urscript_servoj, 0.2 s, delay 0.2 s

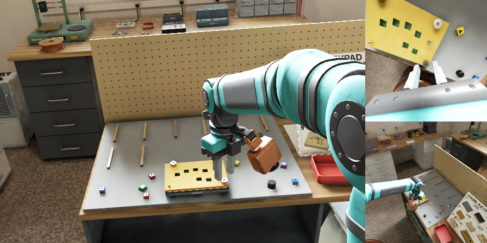R joints 11 5 110 0 64 156, 668 -113 807, 0 0 -100, 23 -97 0, 33. Base. Camera -30 287 1412, 81 -34 -49, -42 -91 -6
servoj([0.1845, 0.0924, 1.9216, 0.0005, 1.1240, 2.7212])
rq_move(180)
set_base([0.000, 0.000, 0.0000])

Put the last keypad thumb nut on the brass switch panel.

servoj([0.1994, 0.1223, 1.8656, 0.0008, 1.1535, 2.3382])
rq_move(173)
